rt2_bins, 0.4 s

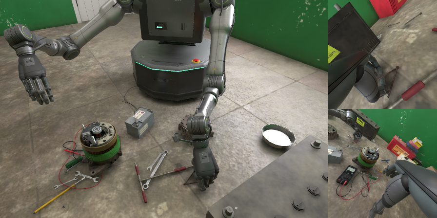R 679 -429 292, 0 1 -100, 71 70 0, 114, tips 18 -13 147, 25 124 148, 5 125 149, -15 125 145, -33 123 122. L 781 263 -1, 0 0 -100, -91 -42 0, 6, tips 21 -39 128, 21 -74 129, 8 -52 88, -12 -48 79, -25 -47 71. Camera 1265 258 761, -76 -21 -62, -24 97 -3

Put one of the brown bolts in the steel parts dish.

0 128 128 128 128 128 128 0 128 128 128 128 128 128 128 128 128 128 128 128 128 128 128 128 128 125 128 128 128 241 128 128 128 128 128 128 128 128 128 128 128 128 128 128 128
